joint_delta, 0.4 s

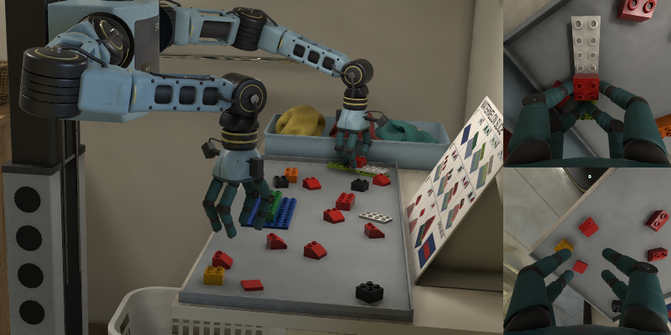R joints 35 87 -44 127 83 -84 -11, 361 -340 100, 0 0 -100, 64 77 0, 42, tips 18 -30 131, 19 29 131, -19 30 131, -19 -29 131. L joints 86 54 -105 70 -86 73 -101, 541 388 38, -1 1 -100, -47 -88 -1, 25, tips 19 19 130, 19 -22 130, -19 -6 130, -19 3 131. Torso joints 680. Base. Camera 552 -1675 559, -12 96 -26, 99 13 3

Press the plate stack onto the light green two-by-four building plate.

R501497500498499498500501t500499500i500501500m500500500r500500500 L494497500495500495498485t500474489i501541473m500536470r500462467 B500500500
